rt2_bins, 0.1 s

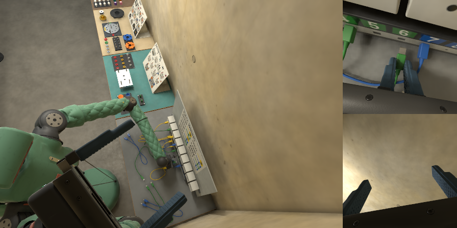R 635 -122 2211, 77 64 0, 59 -72 -36, 110. L 811 170 896, 47 15 -87, 30 -95 0, 15. Base. Camera 636 -172 2463, 9 45 -89, 100 -1 10

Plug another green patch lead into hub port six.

0 128 128 128 128 128 128 0 130 131 129 128 128 128 255 128 128 128
